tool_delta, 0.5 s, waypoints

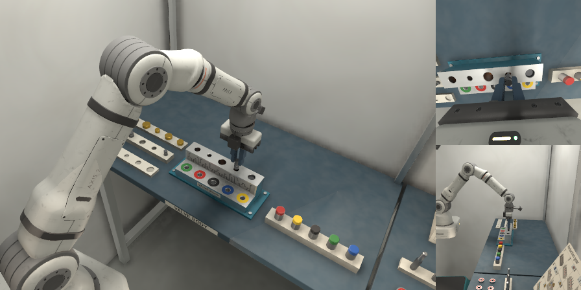R 96 725 738, 0 100 0, 83 0 -56, 14. Base. Camera 850, 3 67 74, 100 -5 0

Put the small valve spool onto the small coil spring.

R500500508501500499486 B500500500
